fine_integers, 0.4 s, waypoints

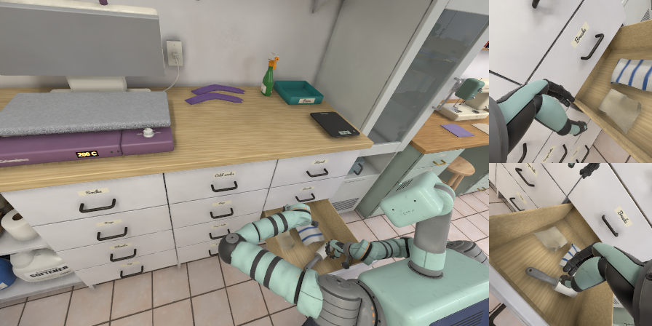R 409 -59 214, -6 0 -100, 99 12 -6, 7, tips 13 30 103, 17 48 104, 3 51 105. L 575 107 300, 1 0 -100, -97 25 -1, 42, tips 13 -12 104, 18 -66 105, 3 -67 105. Base. Camera 106 561 1133, 69 -29 -66, -28 -95 13
40949,-5944,21393,-20578,-23160,691,744,1321,2977,10341,1739,4816,10429,336,5147,10479,57525,10678,30020,-19150,24835,-89,4209,1280,-1181,10441,1753,-6640,10526,343,-6660,10512,0,0,0

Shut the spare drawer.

30291,-3196,19612,-21222,-22286,945,1285,1288,2716,10427,1738,5189,10483,335,5183,10510,57504,10697,30037,-19146,24829,-88,4226,1278,-1183,10441,1744,-6713,10509,319,-6669,10486,-8,-17,-1
